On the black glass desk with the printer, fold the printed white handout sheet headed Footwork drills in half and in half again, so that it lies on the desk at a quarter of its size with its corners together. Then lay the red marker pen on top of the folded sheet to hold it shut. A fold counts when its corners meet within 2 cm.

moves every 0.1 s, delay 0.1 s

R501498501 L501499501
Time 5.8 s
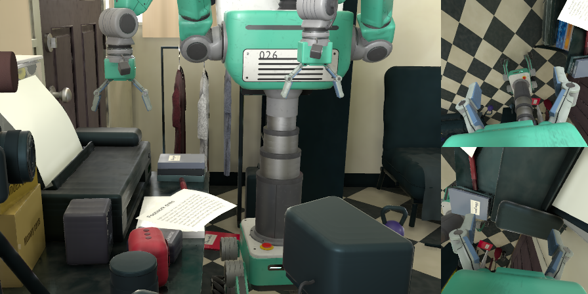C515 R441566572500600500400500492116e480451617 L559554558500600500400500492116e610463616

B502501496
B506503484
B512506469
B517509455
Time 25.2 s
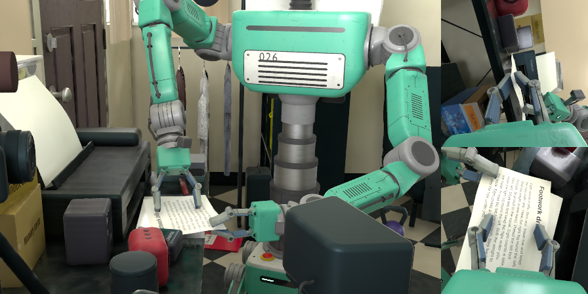C515 R480607513515578439403500477075e462495594 L501610493403500476500400500003e621592554

hold
hold
hold
hold
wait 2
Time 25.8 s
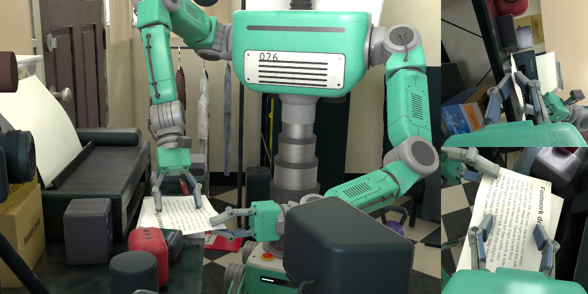C515 R481607513515577439403500476075e461496594 L501610493403500476500400500003e621592554

hold
hold
hold
hold
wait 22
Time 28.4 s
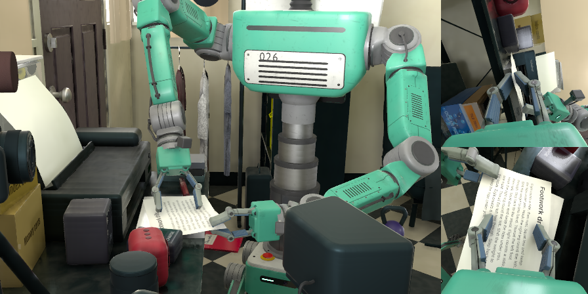C515 R481607513515577439403500476075e461496594 L501610493403500476500400500003e621592554

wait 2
R499505501500500501504 L500491502488500497500
L500484503476500494500
L500481504473500493500
L499481505474500494500
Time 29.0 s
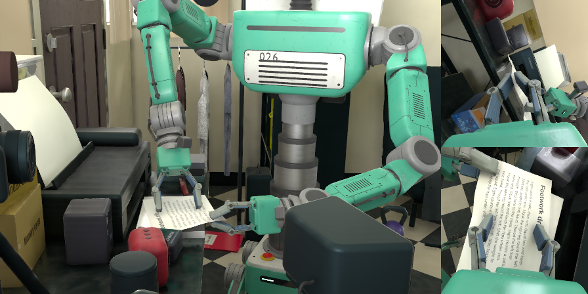C515 R480607513515577438403500476078e461496594 L501605494403500476493404527003e623591553

L498480507475500494500
R500504502 L498480508475500494500
L497481510476501495500
L498482510476500495500
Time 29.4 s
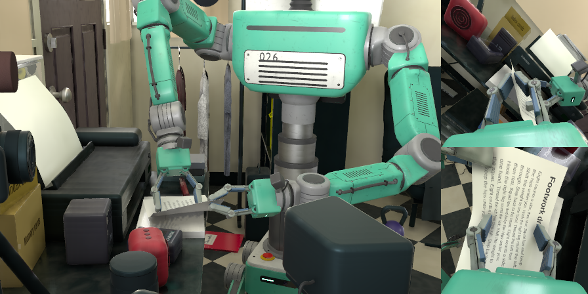C515 R480607513515577438403500476079e461496594 L499597497403500477486422560003e626589551

L498483511475500494500
L498484511474500494500
L497486511473500494500
R499505502501500501500 L497488512472500494500
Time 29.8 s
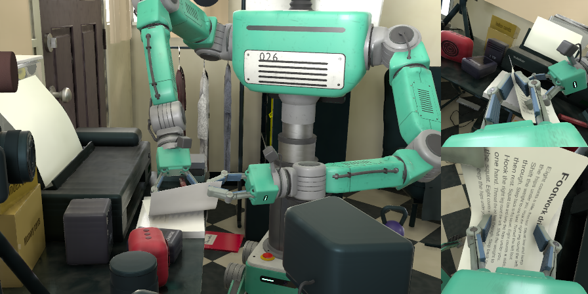C515 R481607513516577438403501476079e461496594 L498591502403500477479452585003e629586548

L497489513472500494500
L497490513472500494500
L497492514472500494500
L497493514475500494500
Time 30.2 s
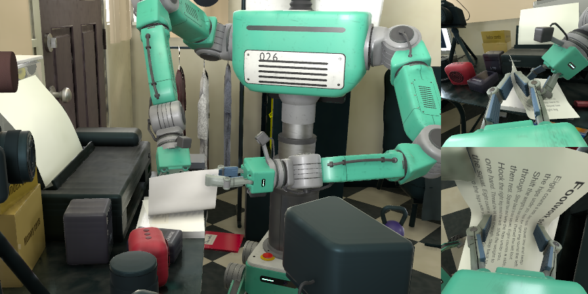C515 R481607513516577438403501476079e461496594 L497588508403500477477493597003e631582544

L498495509484500496500
hold
hold
hold
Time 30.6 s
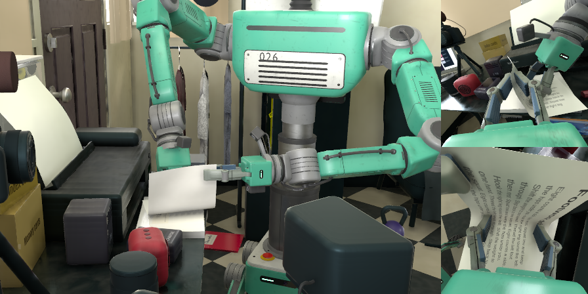C515 R480607513516577438403501476079e461496594 L496588510403500477477508597003e631578542

hold
hold
R499499504501500501490
R498494506501501501490
R494492513500504501490
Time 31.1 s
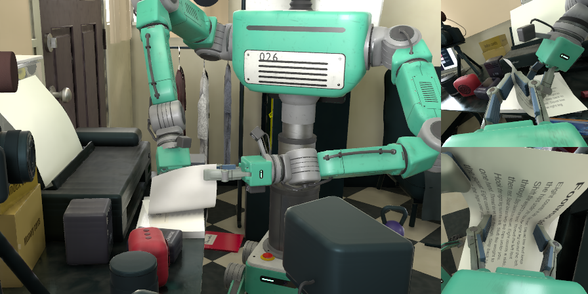C515 R480607514515578439403501477079e461494595 L496587510403500477477508597003e631578542

R490493522500506501460 L501498502
R488496527500507501460
R487498527500508500460
R488498525500508500500
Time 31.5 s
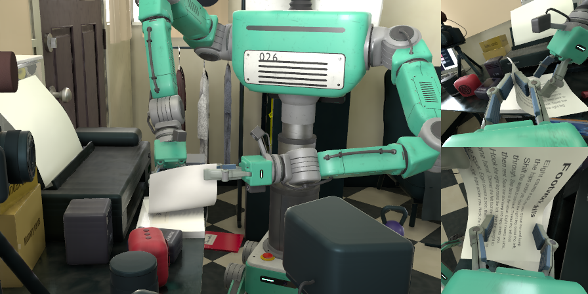C515 R476605523509578438401500485070e463487597 L496587510403500477477508597003e631578542

R490499523500507500500
R494501515
R498502506
hold
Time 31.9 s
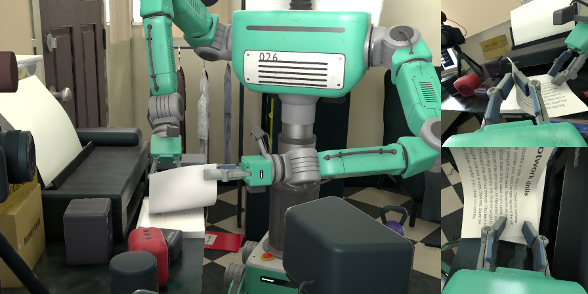C515 R472606531504578437400500493031e463486599 L496587510403500477477508597003e631578542

hold
hold
hold
hold
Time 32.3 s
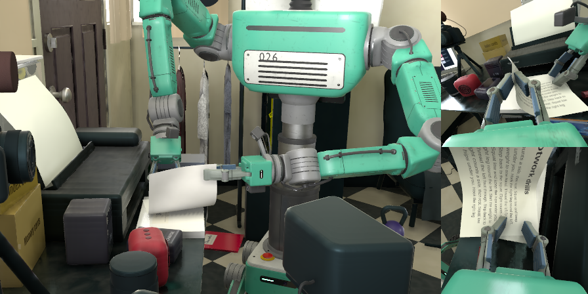C515 R472606530504578438400500493031e463486599 L496588510403500477477508597003e631578542

hold
hold
hold
hold
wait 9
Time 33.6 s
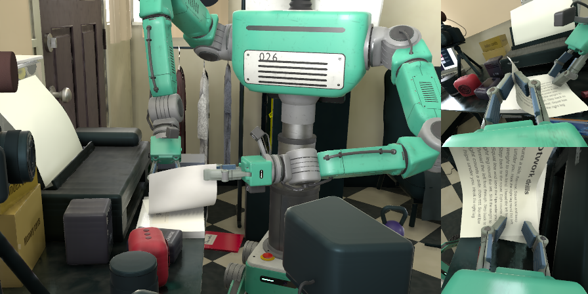C515 R472606530504578438400500493031e463486598 L496588510403500477477508597003e631578542

hold
hold
hold
hold
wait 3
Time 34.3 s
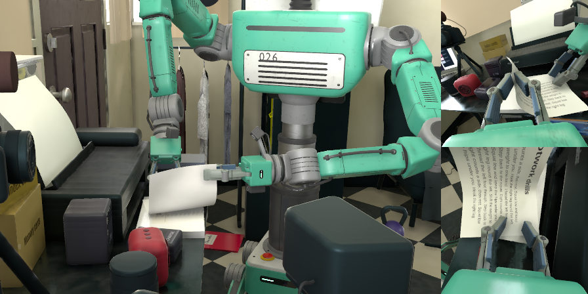C515 R472606530504578438400500493031e463486598 L496588510403500477477508597003e631578542

hold
hold
hold
hold
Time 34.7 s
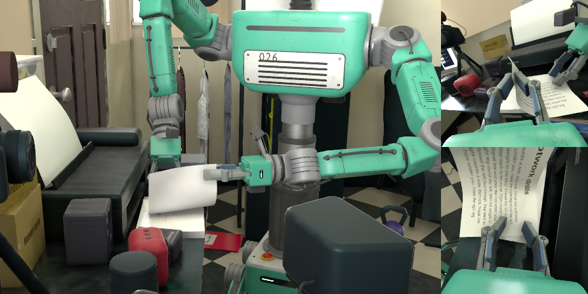C515 R472606530504578438400500493031e463486598 L496588510403500477477508597003e631578542

hold
hold
hold
hold
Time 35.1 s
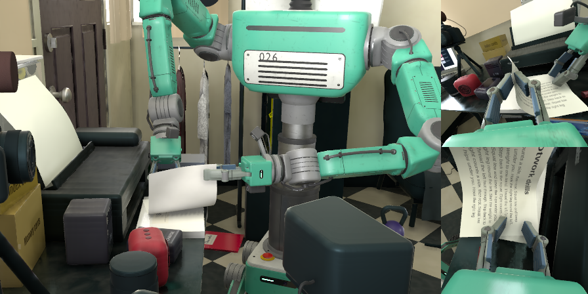C515 R472606530504578438400500493031e463486598 L496588510403500477477508597003e631578542

hold
hold
hold
hold
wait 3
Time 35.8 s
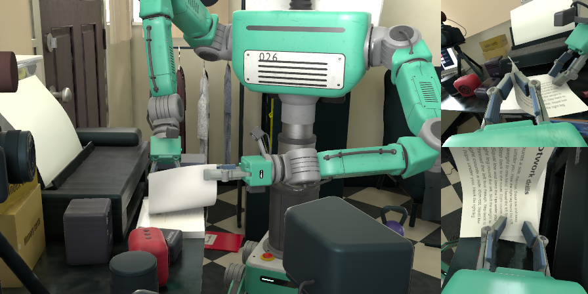C515 R472606530504578438400500493031e463486598 L496588510403500477477508597003e631578542

hold
hold
hold
hold
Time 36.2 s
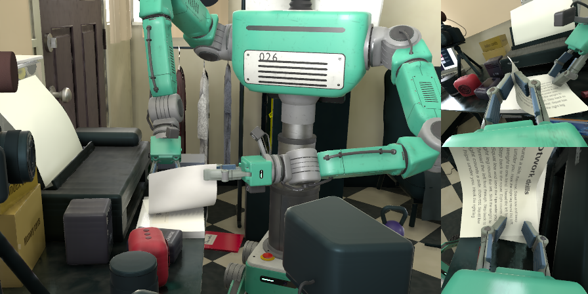C515 R472606530504578438400500493031e463486598 L496588510403500477477508597003e631578542

hold
hold
hold
hold
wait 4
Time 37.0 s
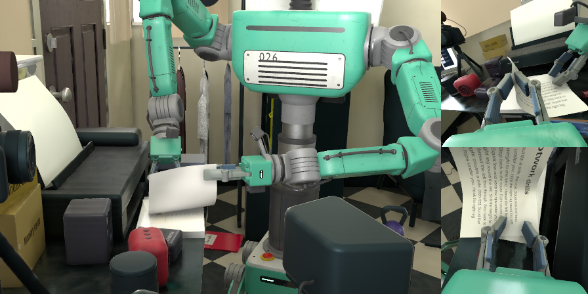C515 R472606530504578438400500493031e463486598 L496588510403500477477508597003e631578542

hold
hold
hold
hold
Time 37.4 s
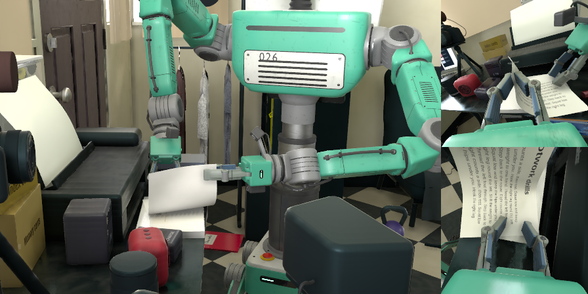C515 R472606530504578438400500493031e463486598 L496588510403500477477508597003e631578542

hold
hold
hold
hold
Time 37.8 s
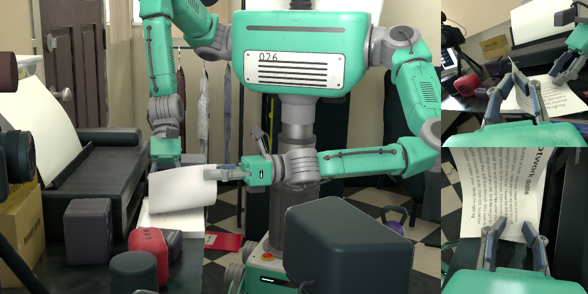C515 R472606530504578438400500493031e463486598 L496588510403500477477508597003e631578542

hold
hold
hold
hold
hold
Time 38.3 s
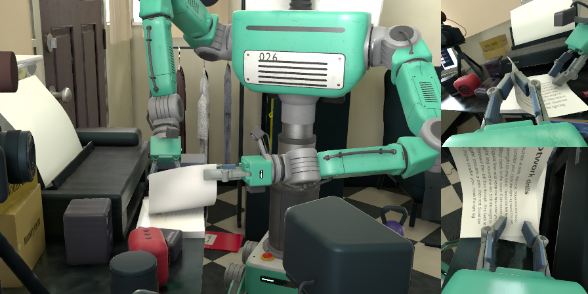C515 R472606530504578438400500493031e463486598 L496588510403500477477508597003e631578542

R500503501
R500506501 L500498502498500500500
R500504501 L499498507490500498500
R500504501 L498498513482500496500
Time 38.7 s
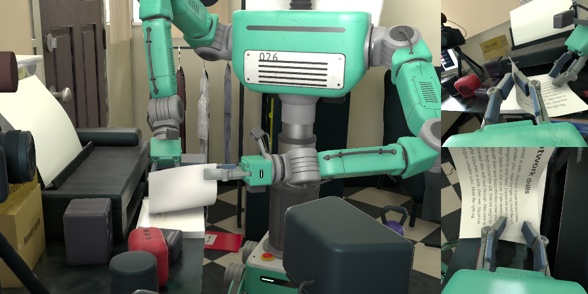C515 R472607530504578437400500493031e462487598 L496587511403500477477514596003e631578541

L497497514478500494500
L496498514477500494500
L496499514477500494500
L497500514477500495500
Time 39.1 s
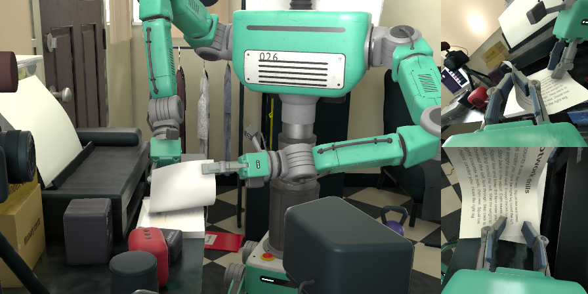C515 R472607530504577437400500493031e462487598 L495587517403500477480547586003e630568536

L497501514477500495500
L497503514477500494500e492490496
L496506513478500494500
L497507512479500495500
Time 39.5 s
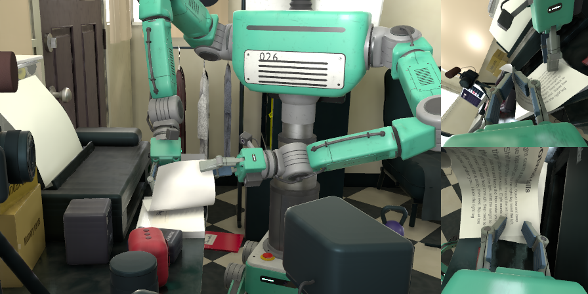C515 R472607530504577437400500493031e462487598 L493589523403500477485575565003e627562534

L499504507487500497500
hold
L500499501
L500499501500500500500
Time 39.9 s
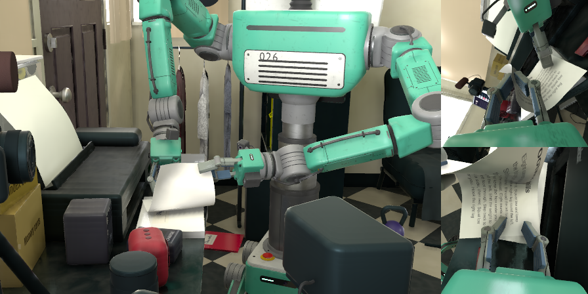C515 R472607530504577437400500493031e462487598 L493590525403500477487582556003e625561533

hold
hold
hold
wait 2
L500499500
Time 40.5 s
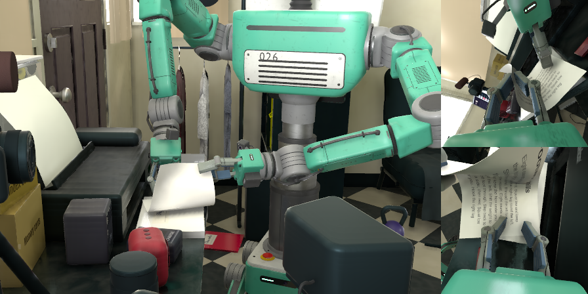C515 R472607530504577437400500493031e462487598 L493590525403500477487582556003e625561533

hold
hold
hold
hold
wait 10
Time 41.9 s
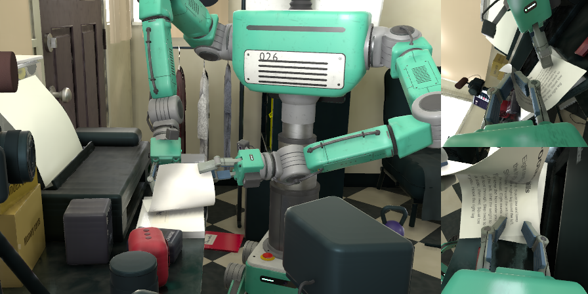C515 R472607530504577437400500493031e462487598 L493590525403500477487582556003e625561533

hold
hold
hold
hold
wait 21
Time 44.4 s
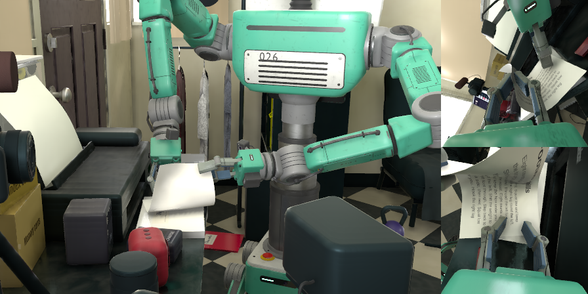C515 R472607530504577437400500493031e462487598 L493590525403500477487582556003e625561533

hold
hold
hold
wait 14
R500491502501500500520
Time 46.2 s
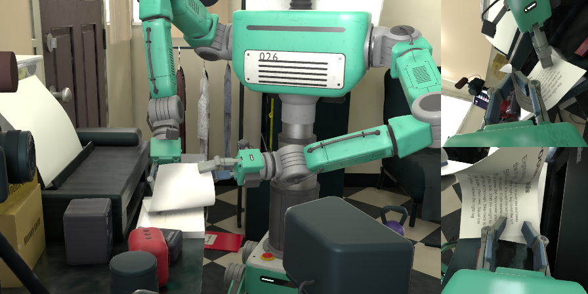C515 R472607530504577437400500493031e462487598 L493590525403500477487582556003e625561533

R500478503503500501500
R501463501511497502500
R503456501521493503500
R503451497525491503500
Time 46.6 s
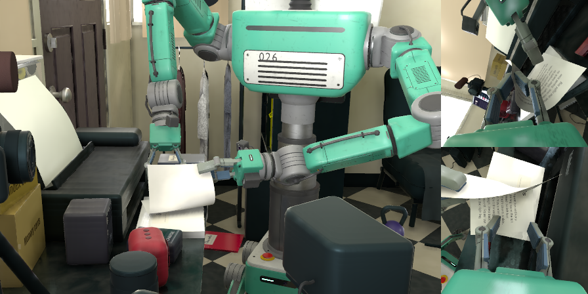C515 R472594531505587451401499488052e467475604 L493590525403500477487582556003e625561533

R504450493526491504500
R505455486524493504500
R508464477521495504500
R511478464516497503500
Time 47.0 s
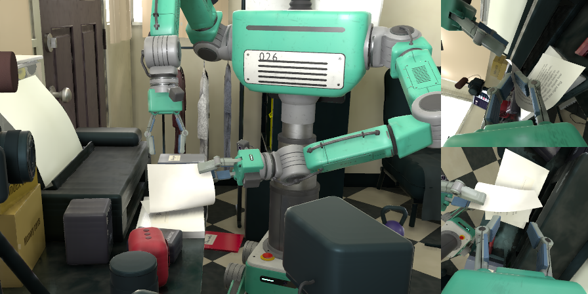C515 R474576525503599484403500477052e476472603 L493590525403500477487582556003e625561533

R512491456511499502500
R511499458508500502500
R510503464507500502500
R508512475504500501500
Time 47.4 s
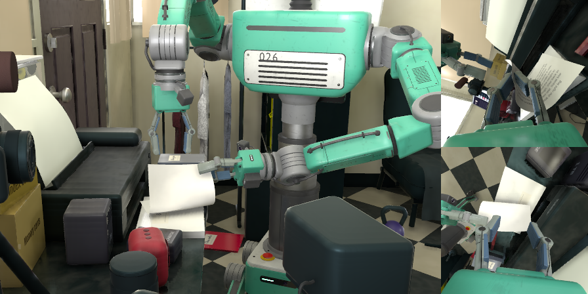C515 R478574507500600499403500476052e483493589 L493591524403500477487582556003e625561533

R505525487
R501534496
R500538501
R500528502
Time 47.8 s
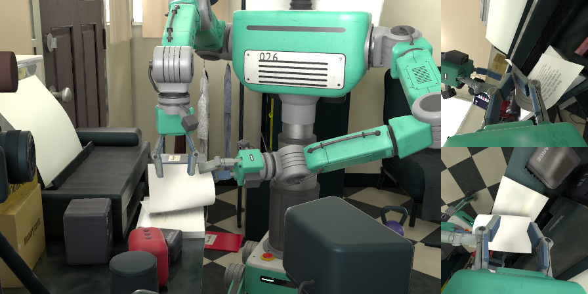C515 R480588503500600500403500476052e484506584 L493591524403500477487582556003e625561533

R500512502
hold
hold
hold
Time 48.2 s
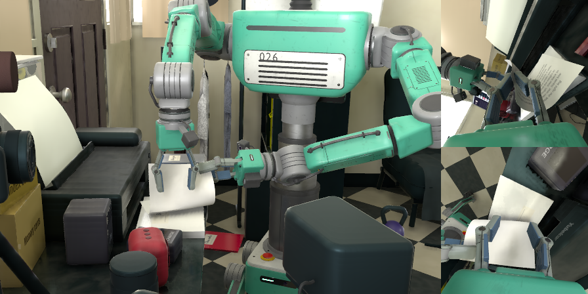C515 R480591503500600500403500476052e484508584 L493590524403500477487582556003e625561533

hold
hold
hold
hold
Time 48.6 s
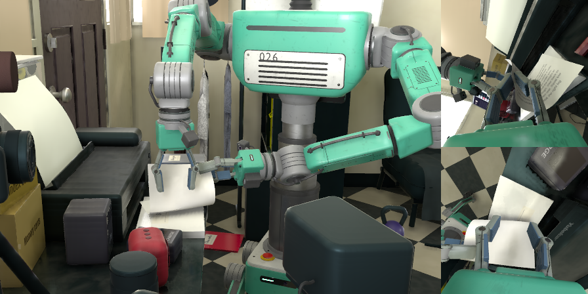C515 R480591503500600500403500476052e484508584 L493591524403500477487582556003e625561533

hold
hold
hold
hold
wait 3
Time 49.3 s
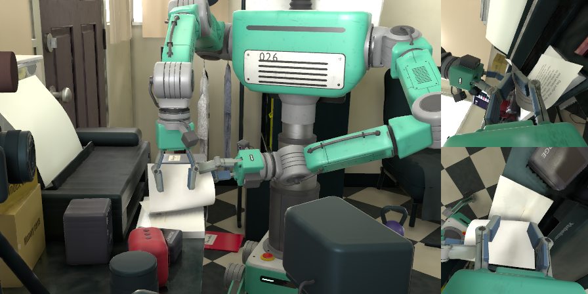C515 R480591503500600500403500476052e484508584 L493591524403500477487582556003e625561533

hold
hold
hold
hold
hold
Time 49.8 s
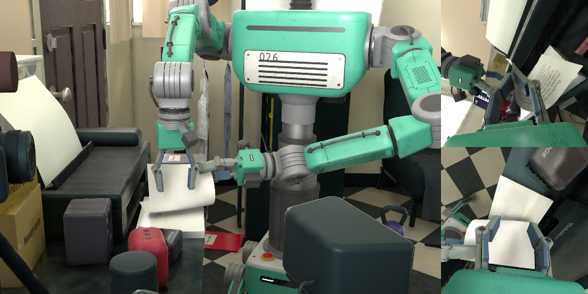C515 R480591503500600500403500476052e484508584 L493591524403500477487582556003e625561533

hold
hold
hold
hold
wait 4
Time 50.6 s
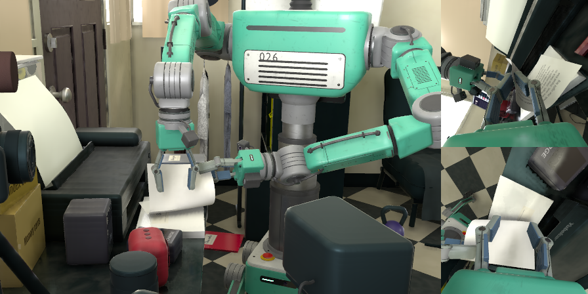C515 R480591503500600500403500476052e484508584 L493591524403500477487582556003e625561533

hold
hold
hold
hold
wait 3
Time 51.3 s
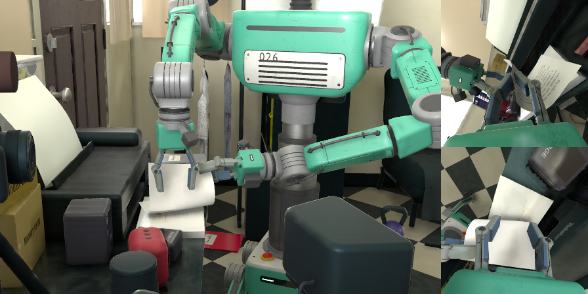C515 R480591503500600500403500476052e484508584 L493591524403500477487582556003e625561533

hold
hold
hold
hold
hold
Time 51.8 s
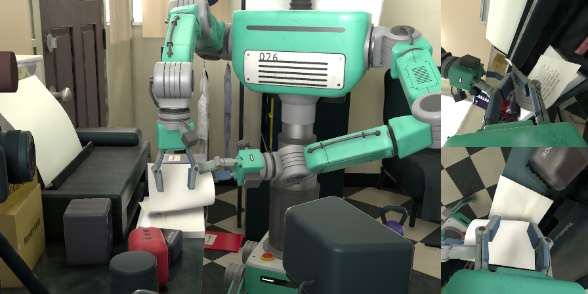C515 R480591503500600500403500476052e484508584 L493591524403500477487582556003e625561533

hold
hold
hold
hold
hold
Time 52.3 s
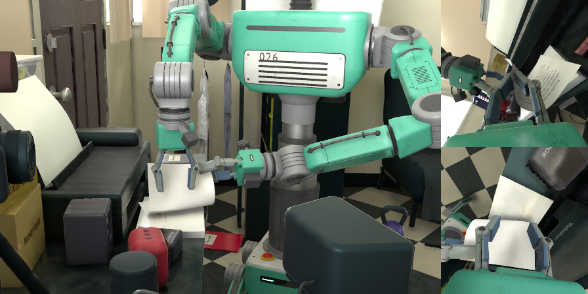C515 R480591503500600500403500476052e484508584 L493591524403500477487582556003e625561533

hold
hold
hold
hold
